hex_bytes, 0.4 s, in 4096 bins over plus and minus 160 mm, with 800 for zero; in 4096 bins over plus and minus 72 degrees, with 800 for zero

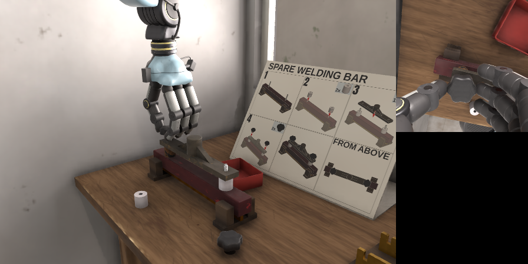R -80 284 854, 1 100 0, 73 0 -69, 41, tips 0 -34 176, 30 31 178, 0 30 178, -30 30 178. Camera 426, -1 33 94, 100 3 0

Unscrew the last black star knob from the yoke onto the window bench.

7FC80480C80080265CDB680081E7EF8007FD7F38007CE7EF8007FC7F3
